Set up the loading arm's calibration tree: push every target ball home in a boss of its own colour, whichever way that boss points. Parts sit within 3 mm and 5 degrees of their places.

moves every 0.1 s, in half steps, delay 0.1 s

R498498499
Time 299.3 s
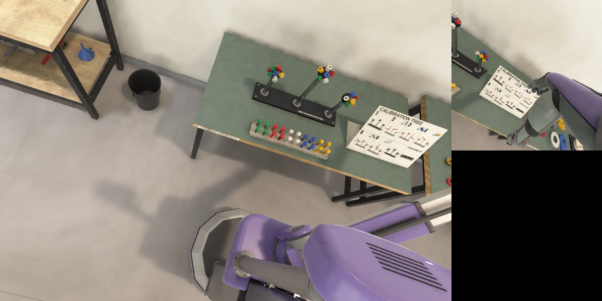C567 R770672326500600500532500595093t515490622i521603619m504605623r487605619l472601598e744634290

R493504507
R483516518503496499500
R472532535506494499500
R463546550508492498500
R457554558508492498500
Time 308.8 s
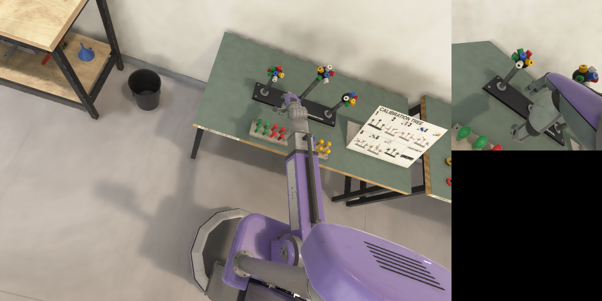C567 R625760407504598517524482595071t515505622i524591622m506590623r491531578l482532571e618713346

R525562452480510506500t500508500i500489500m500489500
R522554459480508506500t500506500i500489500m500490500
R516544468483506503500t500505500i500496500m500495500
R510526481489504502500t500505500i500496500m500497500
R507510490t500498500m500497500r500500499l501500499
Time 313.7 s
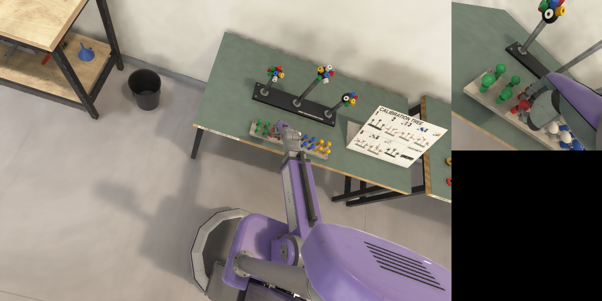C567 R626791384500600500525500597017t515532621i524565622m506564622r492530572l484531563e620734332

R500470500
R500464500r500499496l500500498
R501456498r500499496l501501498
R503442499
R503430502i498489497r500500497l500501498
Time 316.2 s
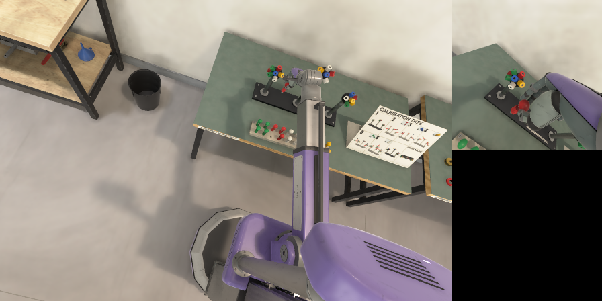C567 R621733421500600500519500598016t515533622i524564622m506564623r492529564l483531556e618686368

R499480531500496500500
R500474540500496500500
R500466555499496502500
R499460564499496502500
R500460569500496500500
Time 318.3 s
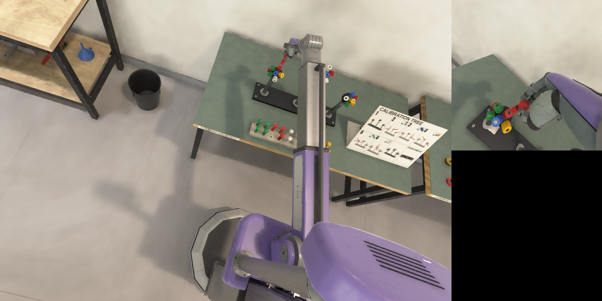C567 R620726456500600498512502599016t516533621i524565623m506564623r492529564l483531556e620680404

R501510496
R502510497t503529486i497483495
R501508498
R502508497
R501508496
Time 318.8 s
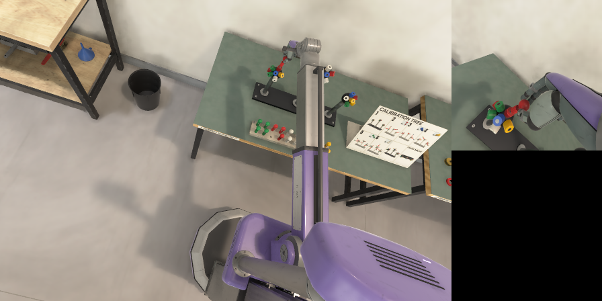C567 R620729456499600499512501599016t515533621i524564623m506564623r492529564l483531556e620683403

R502506497
R501502498
hold
hold
hold
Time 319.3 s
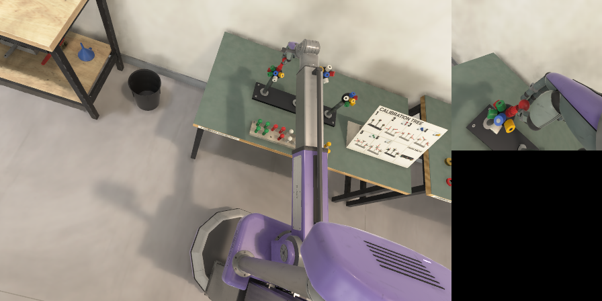C567 R620731456500600499512501599016t515533621i524564623m506564623r492529564l483531556e620684403

hold
R502500497
R501504496
R501506496
R501504498
R501504498
R502506497
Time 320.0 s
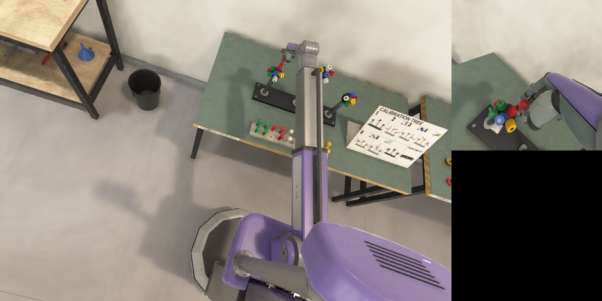C567 R620732456500600499512501599016t515533621i524564623m506564623r492529564l483531556e620685403

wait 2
R501502498
R501500498
R501496498
R502494497
hold
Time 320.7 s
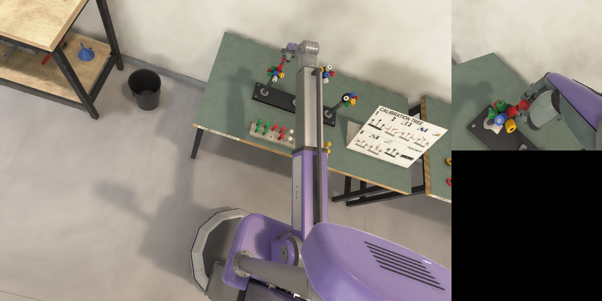C567 R620732456500600499512501599016t515533621i524564623m506564623r492529564l483531556e620685403

hold
hold
R501494496
R501492496
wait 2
Rt501515495i498491498m500492497
Rt500499500i500499500m500499500r500500499
Ri500501500m500501500r500500499
Rr499500500
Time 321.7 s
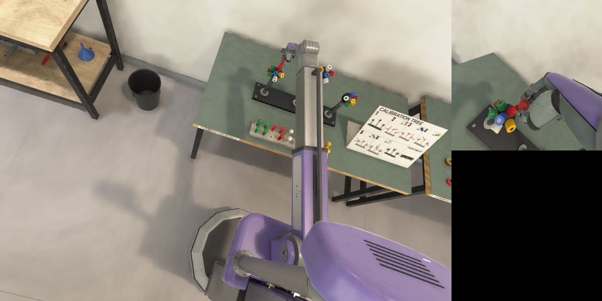C567 R620732456500600499512501599019t515532622i524566623m506566623r492529564l483531556e620685403

Rt500500499i500500499m500500499r499500500
Rt500499500i500500499m500500499r500501500
Rt500495500i500504500m500504499r500500501l500500501
Rt500492500i499508500m500507499r500500505l500500502
Rt500493500m500506500r500499506l500500505
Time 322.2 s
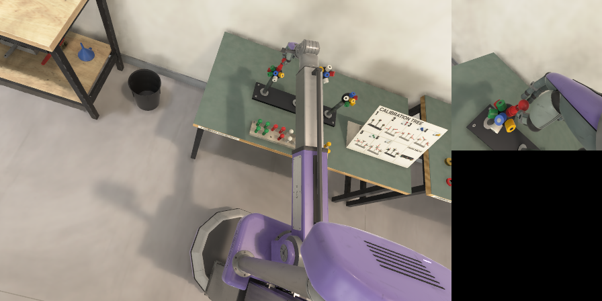C567 R620732456499600499512501599025t515529622i524569623m506569622r492529565l483531557e620684403

Ri500503500m500502500r499502509l500500507
Ri500499500r499502508l500500510
Ri500497500m500498500r499502506l499501509
Rr500501503
Rr500501502
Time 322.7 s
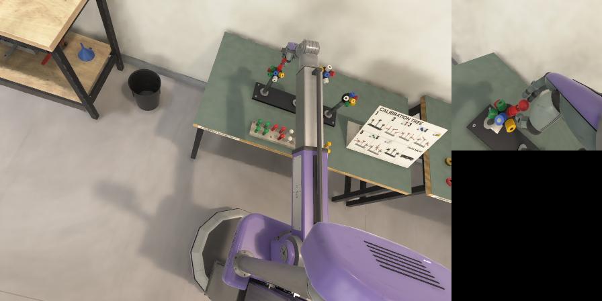C567 R620732456499600499512501599034t515523621i524573623m506572622r491531577l482531568e620685403

Rl500501502
hold
hold
hold
R501498498
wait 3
R502484497
R502472497
R502460497
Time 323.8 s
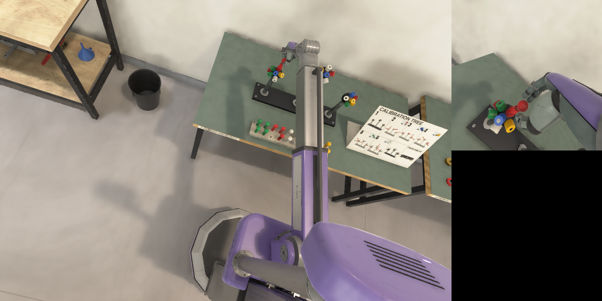C567 R620730456500600499512501599033t515523622i524572623m506571622r491532578l482532570e619684403

R502456494
R501450484
R499450468500502500500
R495464439
R494484415501504498500
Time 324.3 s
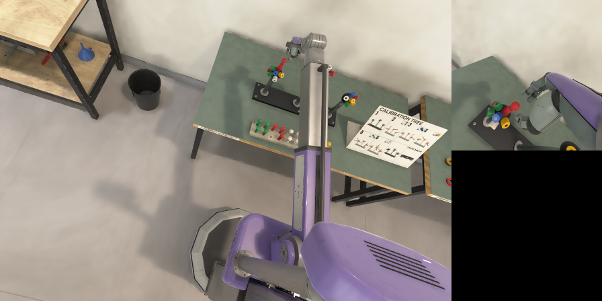C567 R619719452500600499512501599033t515523622i524572623m506571622r491532578l482532570e619674400

R498506401501504498500
R506522403500504500500
R515538409499504502500
R523550414500504500500
R528560418500504500500
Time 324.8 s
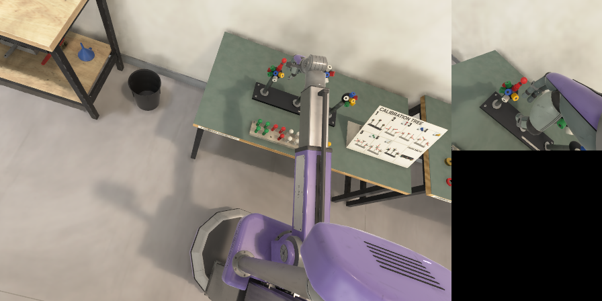C567 R620724428500600500516500599033t515523622i524572623m506571622r491532578l482532570e618678377

R530564422498504499500
R531566424497504501500
R532566426499504502500
R532566426500504500500
R531566427500506500500
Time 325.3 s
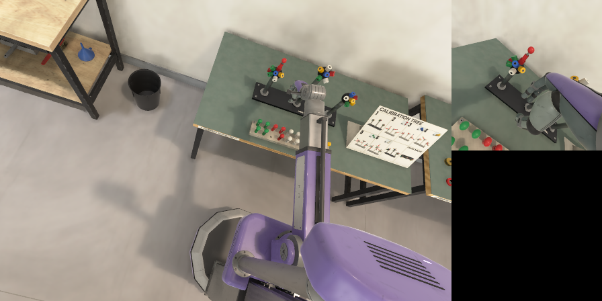C567 R628741409500600501519500598033t515523622i524572623m506571622r491532579l482532570e624693357

R530566429
R528568432498504499500
R527568437498504499500
R522568441
R517566449500502500500
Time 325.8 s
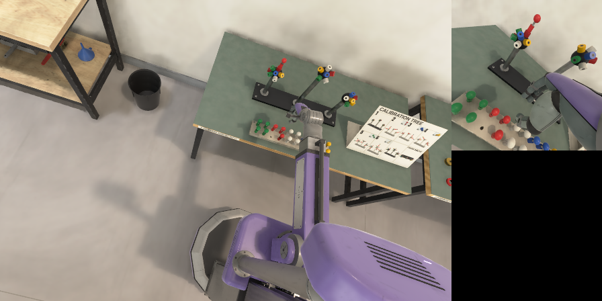C567 R635760391500600500523500597033t515523622i524572623m506571622r491532579l482532570e628708340

R513570456500502500500
R508572467
R501570477
R500566486
R499558490
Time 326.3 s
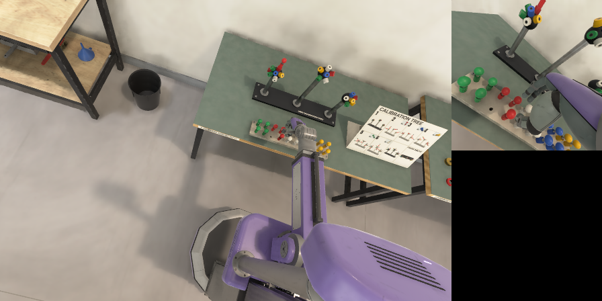C567 R637778382500600501524500597033t515523622i524572623m506571622r491532579l482532570e630723330

R499548494
R499540497
R501534498
R502526497
R502514497
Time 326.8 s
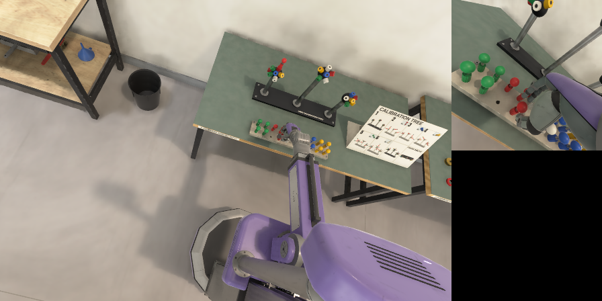C567 R637790382500600500524500597033t515523622i524572623m506571622r491532579l482532570e630733330

R501504498
hold
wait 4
R502498501
hold
hold
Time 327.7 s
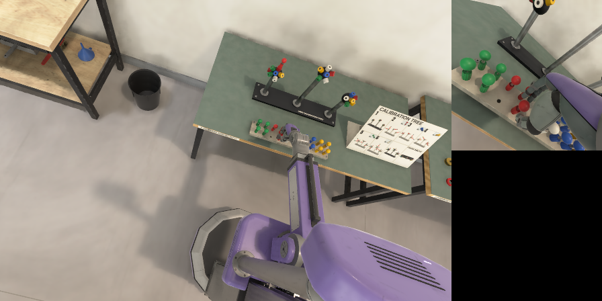C567 R637791382500600500524500597033t515523622i524572623m506571622r491532579l482532570e630735330

hold
R499498497t500502500i500499500m500498500
Rt500504500i500498500m500496500
hold
Rt500504500i500498500m500496500
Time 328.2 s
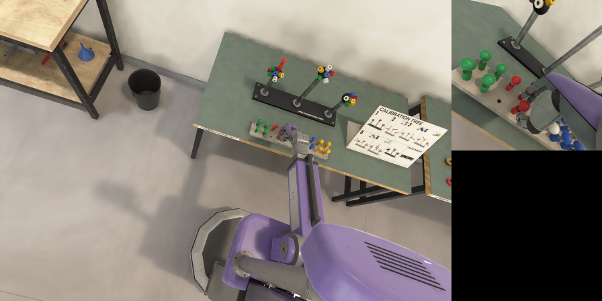C567 R637791382500600500524500597029t515526622i523571623m506569622r491532579l482532570e629735330

Rt500503500i500498500m500496500
Rt500503500
Rt500503500i500498500m500496500
Rt500499500i500498500m500501500
hold
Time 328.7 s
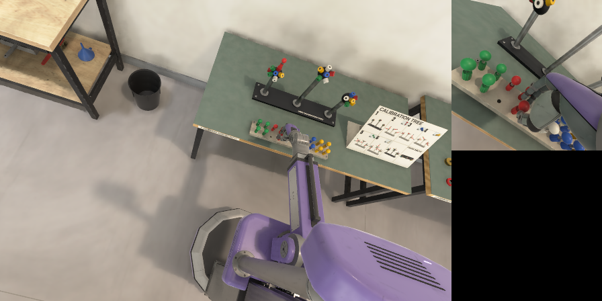C567 R637791382500600500524500597022t515529622i523568623m506565623r491532579l482532570e629735330

Ri500498500
Ri500498500
Ri500498500
Ri500498500
Ri500497500m500501500
R501498498
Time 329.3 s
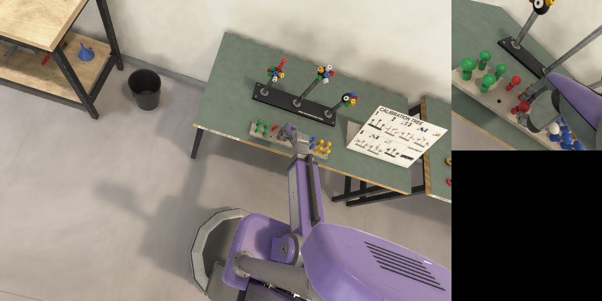C567 R637791382500600500524500597023t515528622i523565623m506566623r491532579l482532570e629735330

R501488498i500497500
R501478498i500501500
R501472498t501510498i499497499m500495499r500499497l501500499
R501468498t501516495i499494498m500493497r500499496l501499496
R503458499t501516495i499492498m500492497r500499496l502499496
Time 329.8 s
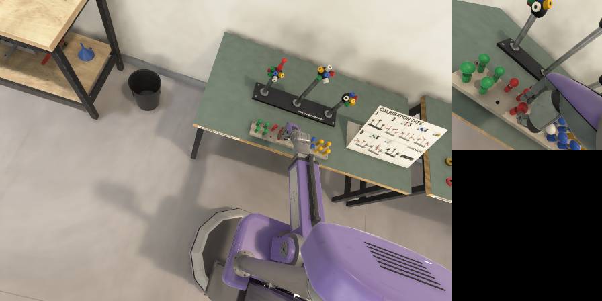C567 R637788382500600500524500597021t515529621i523563623m506566622r491531578l482532570e629732329

R503450502t499495502i501503501m500502501r500500501l500500502
R504438505t499493504i501503501m500501503
R504426508498500499500t499495504i501502501m500501503
R504424508494500494500t500502501i500498500m500497501l500501502
R503430509487498487500t500505500m500495500
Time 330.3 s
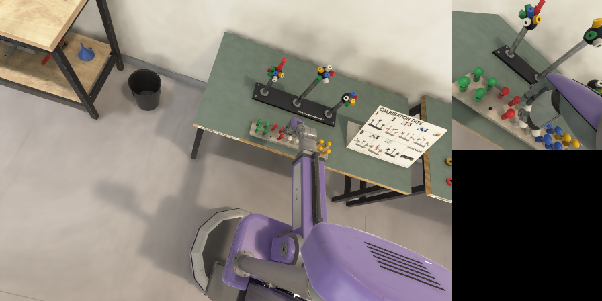C567 R637774383500600500524500597013t515534622i524561622m506562623r491531578l482532570e630720330

R505450511482494481500t500505500i500497499m500494500
R505468511478494476500t500504500i500496499m500495500
R506482509476494475500t500504500m500495500
R504486508475494472500t500504500i500502501m500495500
R504490508475492472500t500504500i500502501
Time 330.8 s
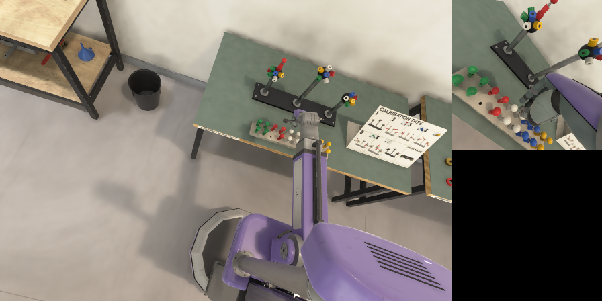C567 R639762385518597484521512597000t515540622i524556621m506555623r491531578l482532570e625709340

R503492507475492472500i500498500
R506490506474494474500
R506490506474494474500i500496499
R504490508475494472500t500505498m500496498
R504492508475494472500t502517492i498493498m499490495r500499496l501500498
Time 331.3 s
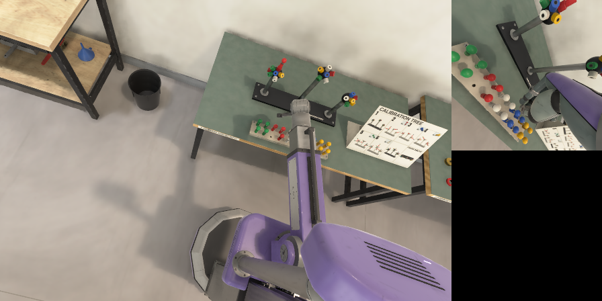C567 R641759386542584466520528594000t515543622i524555621m506552624r491531578l482532570e617708352

R506492506475494472500t504528484i497488495m498485491l501499496
R506494506474492474500t504530481i497486494m498484490r500499496l502499496
R507494504473492472500t504528483r500499496l502499496
R507494504473494472500r500499496l502500496
R507492504475494472500t501514494i496494498m499493497r500499496l501499496
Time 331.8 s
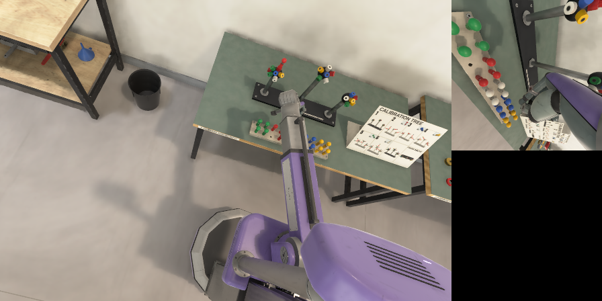C567 R643757388563562452524543587000t516548620i525552620m506549622r491530575l483531566e609711363

R507494504475492472500t500506498i496497499m500499500r500499496l500500497
R507494504475492472500t500505498l500500499
R508494506475494472500t502519490i497489496m499493496r500500497
R508494503474494474500t503524485i497485494m499490493r500500497l500500499
R508494503474494474500t503524486i497486494m499490494r500500496
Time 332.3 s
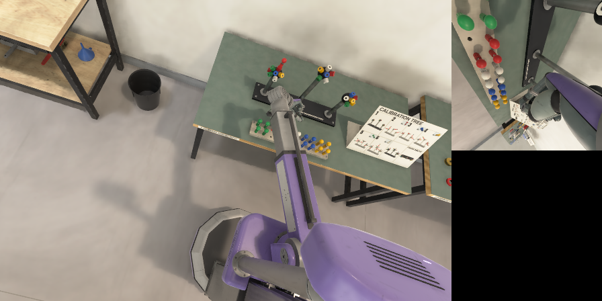C567 R645755389578532446531555577000t516548621i524554621m506547621r492529570l483531561e602718371

R508494503475494472500t500505498i497496499m501500500
R509496501475494472500t500498501i496500500m501504502r500501500l500500503
R509494501474492474500t500494503i497501500m501505503r500501503l500501505
R508494503476492475500t501506497i497493497m500499500
R506494502479494477500t502512493i497489496m500496498r500500499l501500502
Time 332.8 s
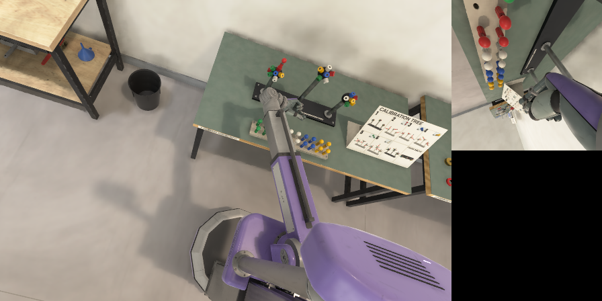C567 R647752390585500447542563566000t516554618i524554621m505544619r492530570l483531562e597728376

R504496501483496482500r500500496l501500499
R506498499487498487500t502509495i497492497m500498499r500499496l501500498
R506498499492498490500t500496502i498499500m500505503r500500498l501500500
Rt500495502r500500502l500500503
R501498498t501504498i498495498m500502501
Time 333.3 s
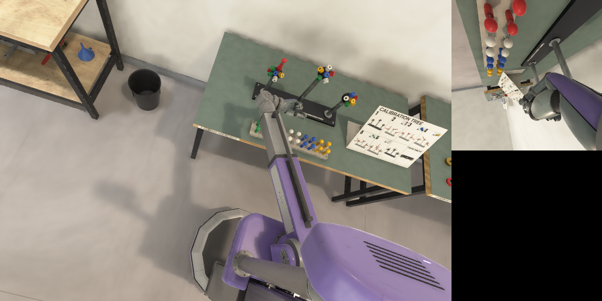C567 R648751391585479451549564559000t515554618i524552620m506543619r492530569l483531561e596736377

Rt502509495i497491497m500499499r499500500l500500502
Rt503512493i497490496m500498498r500500497l501500499
Rt503512493i497490496m500497498r500499496l501500498
Rt503511494i497491496m500498499l501500498
Rt502510495i497491497r500500497
Rt502510494
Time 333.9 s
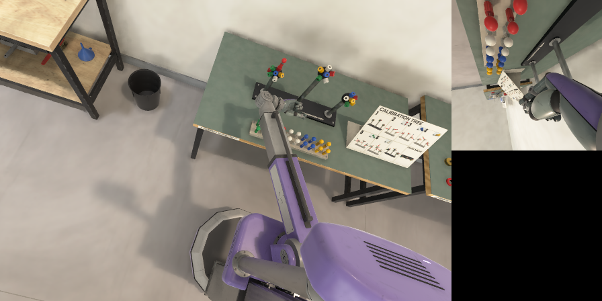C567 R648751391585479452549564559000t515554618i524552620m506543618r492529569l483531561e596736377

Rt503512493i497490496m499498499r500500497l501500499
Rt502506497i498493498m500501501r499500498l501500500
Rt502508496i498493497m500499500r499500499
Rt503509495i498492497m500498499
Rt502504498i498494498m500501501l501501501
Rt501502498i498495498m500502501r500501500l501501502
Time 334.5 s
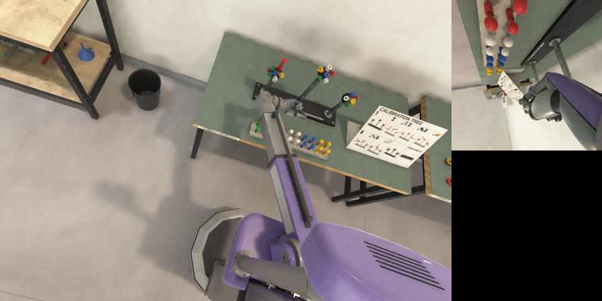C567 R648751391585479452549564559000t515554618i525552620m506543619r492529568l483531560e596736377

Rt501499500i498497499m500503502r500500501l501500503
Rt501502499i498496498m500502501r500500501
Rt502509495i497492497m500499499
Rt503513493i497490496m500497498r500500498l501500500
Rt504515490i497488495m500495497r500500497l501500498
Rt503510494i497491496m500498499r500500496
Rt501499500i498498499m500504502r500500498l501501500
Rt500496502i498500500m501505503r499500501l500501503
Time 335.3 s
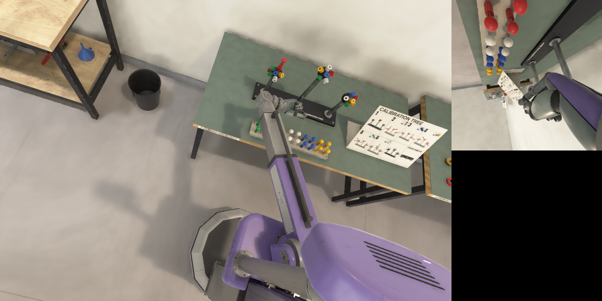C567 R648751391585479452549564559000t516555617i525551620m505543618r492529568l483530560e596736377

Rt502510495i497492497m500498499
Rt504517489i496487495m499494496r499500498l501500500
Rt502510495i497491497m500498499
Rt501500500i498496499m500503502r500500497l501500499
Rt500496502i498499500m500505504r500500501l501500502
Rt500498501m500504503r500500502l501500504
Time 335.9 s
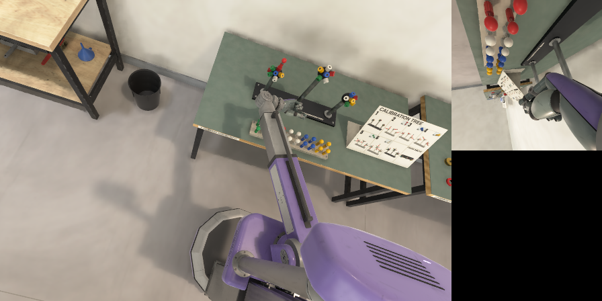C567 R648751391585479452549564559000t515555618i524552620m506543618r492529568l483531560e596736377

Rt501503498i498495498m500501501
Rt502506497i498493498m500500499l501501502
Rt502507496i498492497m500499499r500500498l501501500
Rt503508495r500500497l501501499
Rt502505498i498494498m500500501l501500499
Rt501502499i498496498m500502501
Rt501501500m500502502r500500499l501500501
Rt501499500i498497499m501503502r499500500l500500502
Rt502502499i498496499m500502501
Rt501501499
Rt502505497i498494498m500501500r500500499
Rt503508495i498492497m500499499l501500500
Rt503510494i497491497m500498499r500500497l501500499
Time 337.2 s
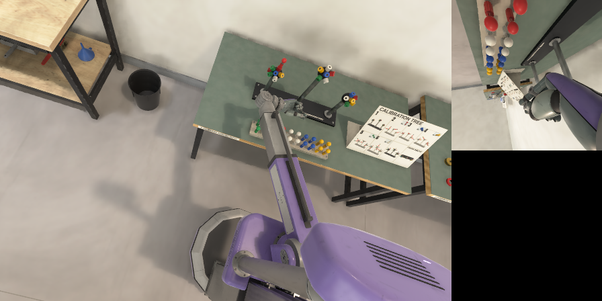C567 R648751391585479452549564559000t515555617i524551620m505543618r492530569l482531562e596736377

Rt503508495i497492497
Rt502507496i498494497m500499500
Rt504512493i498491496m500497498r500500498l501500500
Rr500500497l501500499
Rt502507497i498494498m500499500
Rm501500501r500500498l501501500
Rt502503498i498496498m501501501r500500499l501501501
Rt501498500i498497499m501503501r500500501l501500502
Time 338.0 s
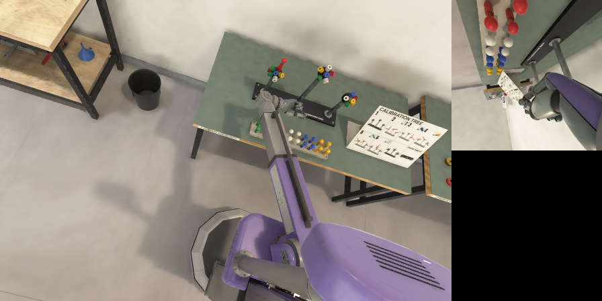C567 R648751391585479452549564559000t515556617i525552620m505543619r492529567l482531560e596736377

R499498497502500504500t500492502i499502501m501509503r500500503l501500504
R499500497507502507500t500479504i500511502m501517504r499502505l500500504
R498500496511502512500t501475505i500517503m502527505r499502506l499502509
R498500496514504514500t500469505i500517502m501526505r499502505
R496502495518506519500m501525507
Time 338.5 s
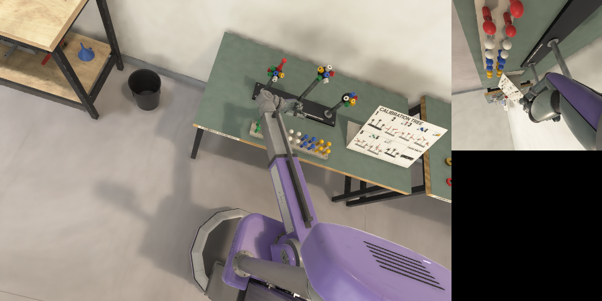C567 R648752391585485450547564561000t515554615i524556621m505545616r491531572l482531565e596734376

R494504494522506524500i499506500m500511502r500500502
R494504494523506527500t499495501
R494502494526506526500
R494502494526506526500m500501500r500500501l501500501
R496504492526506526500
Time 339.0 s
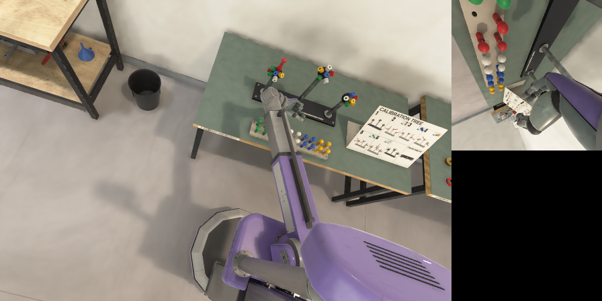C567 R646754390583512445537560571032t515524622i523571623m506571623r491532577l481532570e599725374

R496504492525506528500
R496504492523508527500
R496502492525508528500
R496504492526506526500
R497504491526506526500
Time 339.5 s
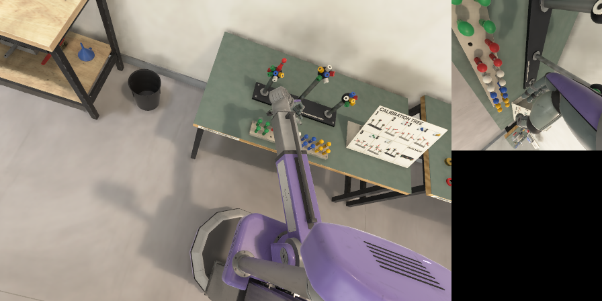C567 R644756389573543447528552581033t515524622i523571623m506571623r491532578l482532570e604716369

R497504491526506526500
R497506491525506528500
R497506491525508528500
R498506492525508528500
R498506492526506526500
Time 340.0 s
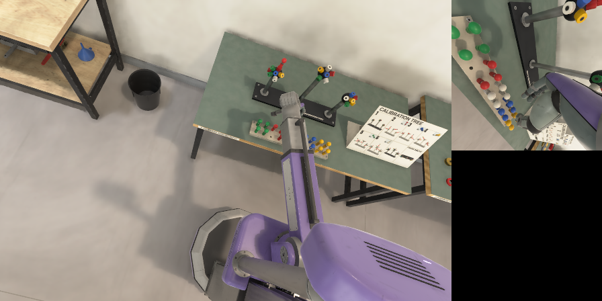C567 R642759387556570456523539589033t515524622i523571623m506571623r491532578l482532570e611711359

R499506490526506526500
R498506489526506526500
R498506489526508526500
R498508489525506528500
R498510489525506528500
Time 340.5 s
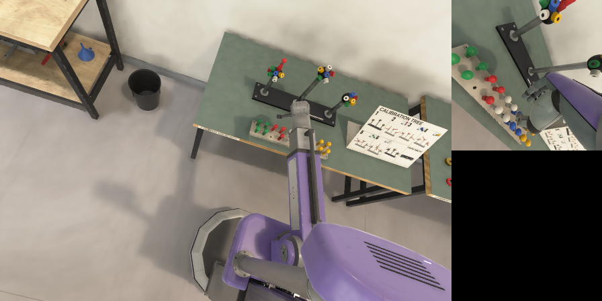C567 R640762386535589471521523595033t515524622i523571623m506571623r491532578l482532570e619709348

R498510489524506525500
R497510491524506525500
R497516491526506526500
R497530486524506525500
R498544484519506522500
